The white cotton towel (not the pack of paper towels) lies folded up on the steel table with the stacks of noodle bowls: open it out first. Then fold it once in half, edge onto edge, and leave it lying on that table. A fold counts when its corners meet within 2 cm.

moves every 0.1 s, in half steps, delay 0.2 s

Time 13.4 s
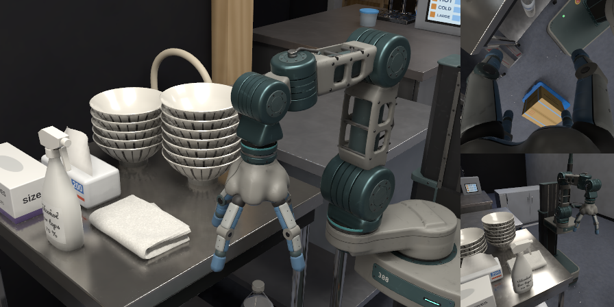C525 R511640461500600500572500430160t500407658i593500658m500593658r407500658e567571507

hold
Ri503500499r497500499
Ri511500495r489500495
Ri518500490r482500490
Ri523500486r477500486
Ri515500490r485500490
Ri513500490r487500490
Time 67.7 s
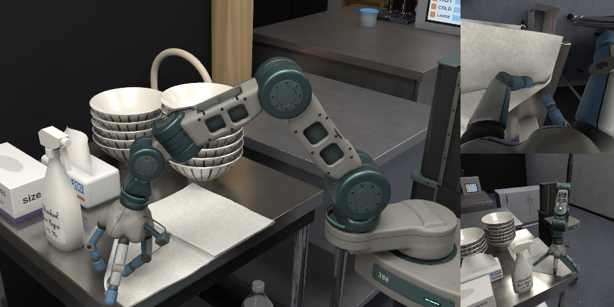C525 R440681496469595497406468490031t500475657i624500638m500525657r376500638e524585503

R501484498
R503458499498500499500
R504446497t500505500m500495500
R506456496499500497500
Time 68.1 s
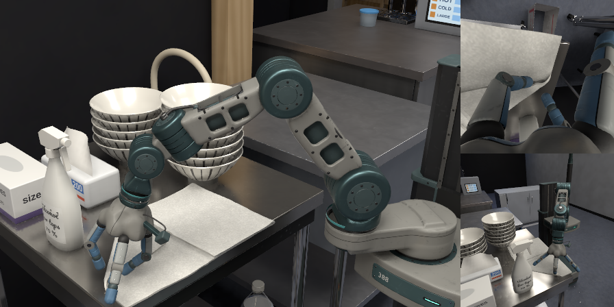C525 R440679496469595497406468490031t500475657i624500638m500525657r376500638e524585503

R515478501t500505500i500500499m500495500
R530492515499498502500t500505500m500495500
R549498536500498504500t500503499m500495498r501500501
R564500550500498504500t500510495i497500502m500485493r505500505
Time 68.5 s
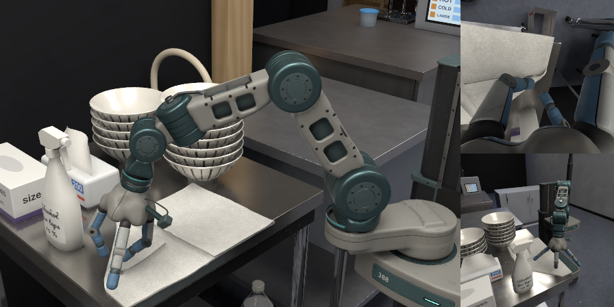C525 R443671496470595496405469490020t500481658i624500638m500520657r376500638e528582504

R573502559500496504500t500503499i499500500m500495498r501500501
R576502563499496506500t500507497i497500503m500490495r504500504
R577502561499496506500t500508496i494500505m500489493r505500504
R575504560502496505500t500496503i502500498m500507504r498500498
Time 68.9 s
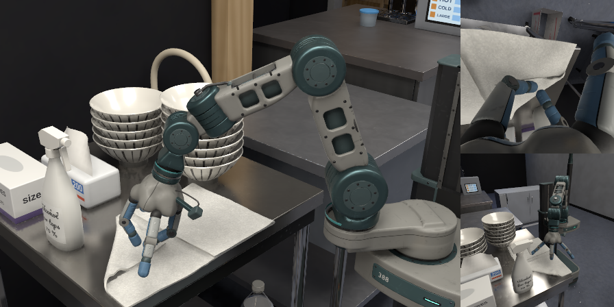C525 R456671506465594495407465488004t500488655i622500640m500510654r378500640e540576509

R559504547501498503500t500493504
R529502523
R506502505500500500500
Rr499500499
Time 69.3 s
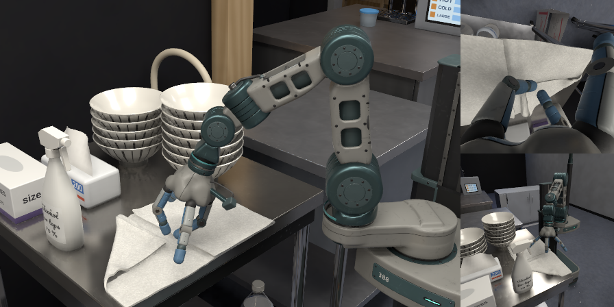C525 R470672517461592494409461486010t500485657i623500639m500514656r378500639e554572513

R500500500
R498502504499500502500
R496510521497498514500
R494520539494496526500
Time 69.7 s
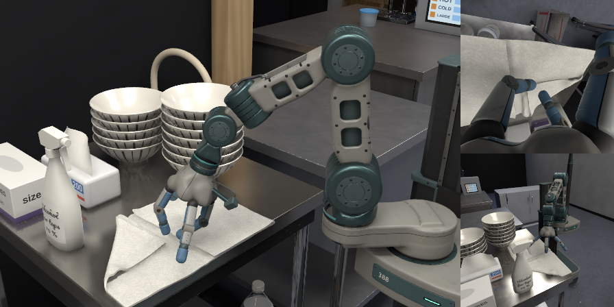C525 R470672517461592494409461486013t500484657i624500638m500516657r376500638e555572514

R489526548493494532500
R487528543493496532500
R488528528496498522500
R487526516
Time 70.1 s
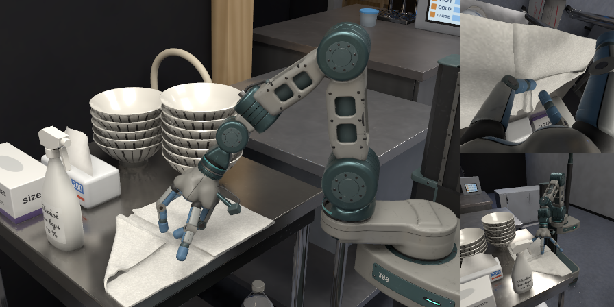C525 R468675524448585491416447485014t500484657i624500638m500517657r376500638e554572519

R481524502
R475518492499500502500
R464508487
R453502486
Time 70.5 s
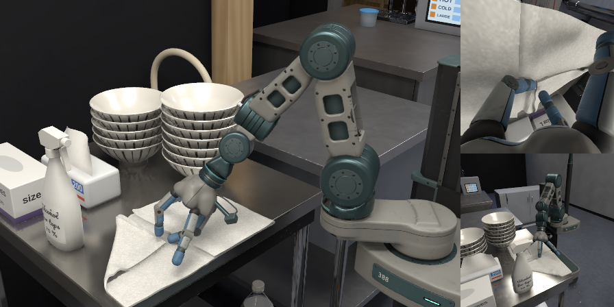C525 R464681527440579488422439485014t500484657i624500638m500517657r376500638e548573525

R440500481
R432500479
R428500478
R428500479
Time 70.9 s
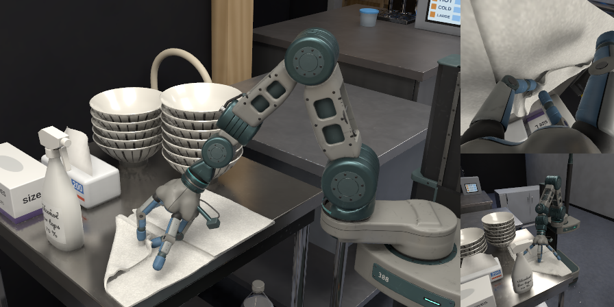C525 R453682524440579488422439485014t500484657i624500638m500517657r376500638e540576524

R428498478
R430498479
R430498479
R432498479
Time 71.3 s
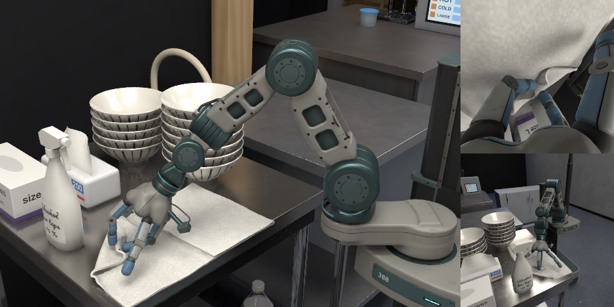C525 R438682520440579488422439485014t500484657i624500638m500517657r376500638e530581522

R442494482
R455488487t500494500m500506500
R471470490t500493500m500507500
R489456495501500498500t500494500
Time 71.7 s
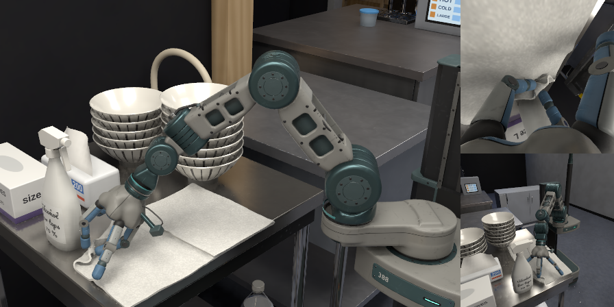C525 R425681516440579488422439485014t500484657i624500638m500517657r376500638e522586519

R528456498505498489500
R564466503509498478500
R588476508511498470500
R598482513511496465500
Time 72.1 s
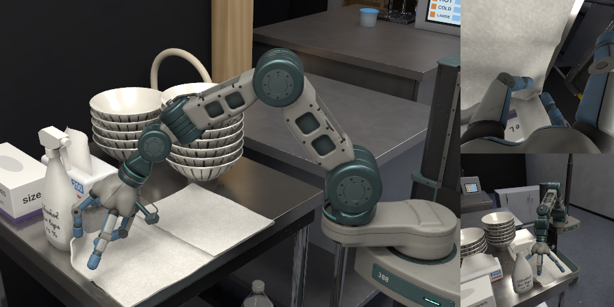C525 R424674515443581489420442484027t500477657i624500638m500523657r376500638e524585518

R597490521511492465500
R593496529509490469500
R588502535508486470500
R584506538507480472500
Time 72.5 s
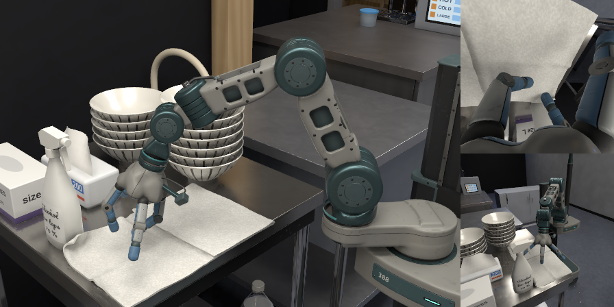C525 R446670518465593494410464476028t500477658i624500638m500524657r376500638e533579516

R578510541507474477500e520492528
R573514546506470479500
R567518549503466481500
R558520545501468485500
